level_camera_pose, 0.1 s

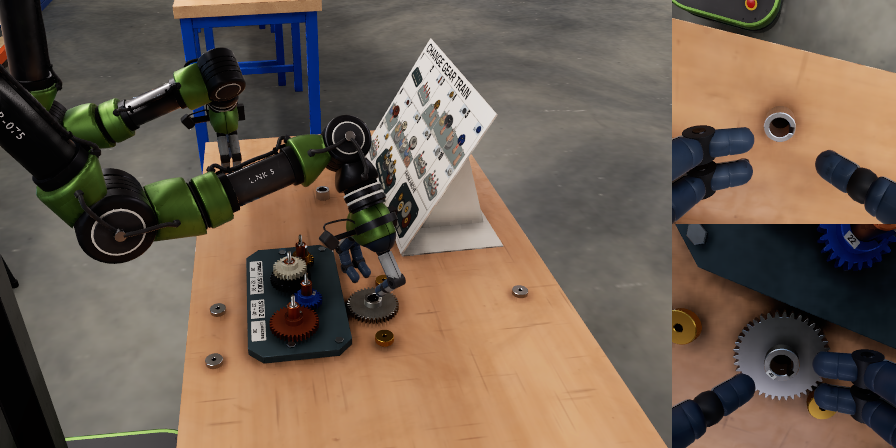R 41 655 847, 0 100 -1, -57 0 82, 36, tips 0 -27 130, 12 26 131, -12 26 131. L -237 642 1253, 0 100 0, -26 0 97, 38, tips 0 29 129, 12 -27 131, -12 -27 131. Base. Camera 698, -1 53 85, 100 2 0
R510664462500600499443500582036t500500500i500500500m500500500 L441661563500600500474500597038t500500500i500500500m500500500 B500500500

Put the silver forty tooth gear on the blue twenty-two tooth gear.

R511667462500600499445501583036 L441661563500600500474500597039i500499500
